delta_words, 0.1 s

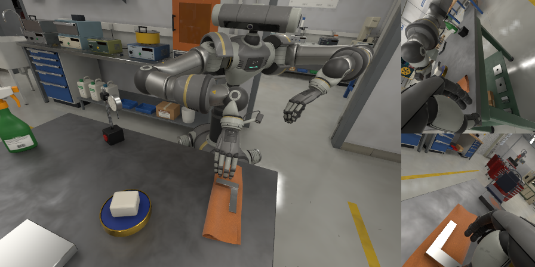R 106 374 410, 0 100 -4, -19 -4 -98, 49, tips 13 9 105, 18 70 105, 4 70 105, -11 71 102, -23 73 92. L 359 302 606, 2 98 -18, 99 1 16, 20, tips 17 -35 104, 17 -68 106, 3 -68 105, -11 -68 102, -23 -70 91. Camera 453, 3 53 84, 100 -6 0

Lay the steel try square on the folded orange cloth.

R up 39 away 2 tipaway 0 open 1t500499500i500500500m500500500r500500500l500500500 L right 0 close 1t500500500m500500500r500500500l500500500
